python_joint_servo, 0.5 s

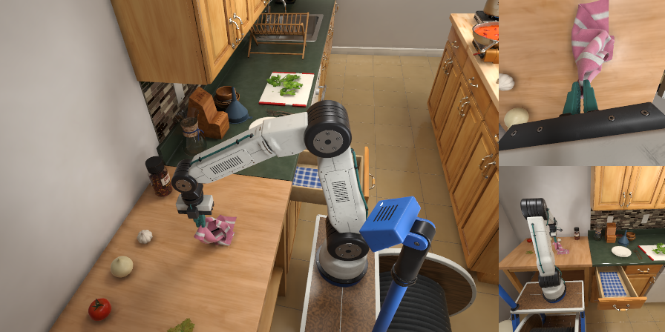R joints -8 7 112 0 61 90, 718 38 1044, 0 0 -100, -99 -14 1, 7. Camera 305 666 1924, 24 -71 -66, -96 -26 -8
arm.servo_j([-0.140, 0.123, 1.959, -0.002, 1.065, 1.570])
arm.gripper.move(0.007)

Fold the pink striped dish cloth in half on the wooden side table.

arm.servo_j([-0.204, 0.365, 1.853, 0.001, 0.922, 1.634])
arm.gripper.move(0.008)
